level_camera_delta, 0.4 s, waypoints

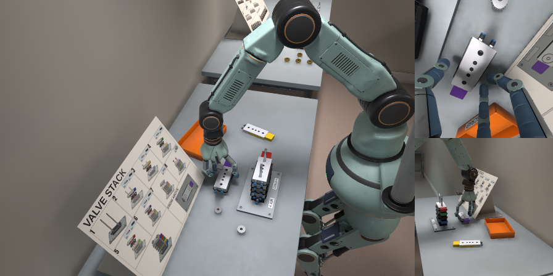R -20 836 716, 2 100 -2, -95 2 31, 52, tips 0 -75 147, 12 7 147, -12 7 147. Base. Camera 887, -4 68 73, 100 6 0

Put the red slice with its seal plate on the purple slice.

R509390496500500500499t500500500i500500500m500501500 B500500500
